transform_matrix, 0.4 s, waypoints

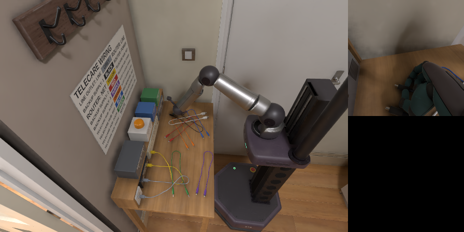R 584 -308 798, 48 -20 -85, -54 -84 -11, 1, tips 18 35 106, 19 57 108, 7 45 65, -10 41 58, -21 41 53. Base. Camera 394 685 1845, 14 -67 -73, -99 -13 -6
matrix: 0.693 -0.539 0.480 0.584 -0.511 -0.836 -0.201 -0.308 0.509 -0.106 -0.854 0.798; gripper: 0.001; thumb: 0.018 0.035 0.106; index: 0.019 0.057 0.108; middle: 0.007 0.045 0.065; ring: -0.010 0.041 0.058; little: -0.021 0.041 0.053
base: 0.000 0.000 0.000

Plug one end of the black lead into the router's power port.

matrix: 0.700 -0.540 0.467 0.573 -0.493 -0.839 -0.231 -0.284 0.516 -0.068 -0.854 0.856; gripper: 0.000; thumb: 0.019 0.041 0.104; index: 0.020 0.051 0.105; middle: 0.007 0.045 0.063; ring: -0.011 0.043 0.056; little: -0.021 0.042 0.052
